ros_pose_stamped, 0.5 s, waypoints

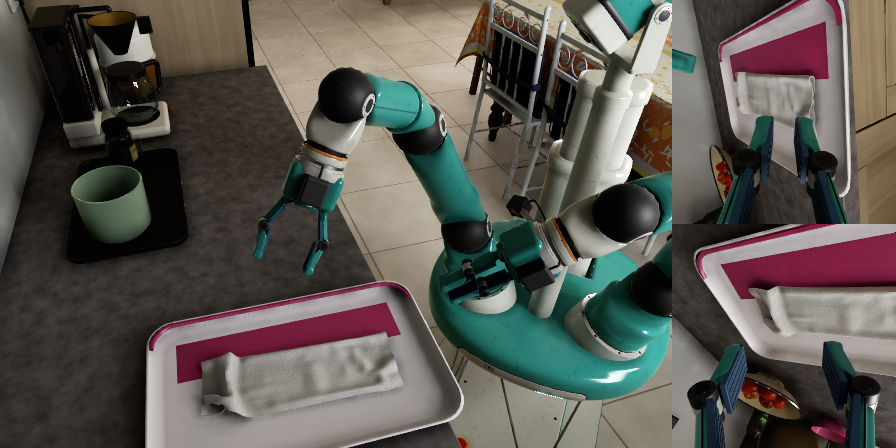R 557 -339 161, 51 -15 -85, -39 84 -38, 60. L 467 -119 124, 34 -73 -59, -28 52 -81, 17. Camera 1006 -13 659, -69 -37 -63, -47 88 -1
right_pose: {position: {x: 0.5572, y: -0.3385, z: 0.1606}, orientation: {x: -0.248, y: 0.929, z: -0.142, w: 0.235}}
right_gripper: {position: 0.0601}
left_pose: {position: {x: 0.4674, y: -0.1189, z: 0.1239}, orientation: {x: -0.209, y: 0.867, z: -0.444, w: 0.088}}
left_gripper: {position: 0.0168}

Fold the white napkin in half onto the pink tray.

finished: true
